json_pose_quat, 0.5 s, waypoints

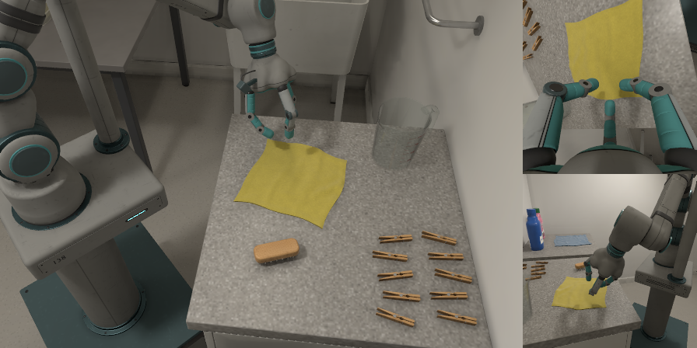R 214 514 958, 46 -7 -88, -87 14 -47, 43, tips 0 -33 179, 26 15 179, -26 15 179. Camera 796 -17 1717, -50 40 -76, 63 78 0
{"arm": {"position": [0.214, 0.514, 0.958], "rotation": [0.158, -0.631, 0.737, -0.182], "gripper": 0.043, "thumb": [0.000, -0.033, 0.179], "index": [0.026, 0.015, 0.179], "middle": [-0.026, 0.015, 0.179]}}

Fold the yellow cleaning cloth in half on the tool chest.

{"arm": {"position": [0.213, 0.514, 0.951], "rotation": [0.159, -0.634, 0.734, -0.185], "gripper": 0.039, "thumb": [0.000, -0.030, 0.179], "index": [0.026, 0.014, 0.179]}}
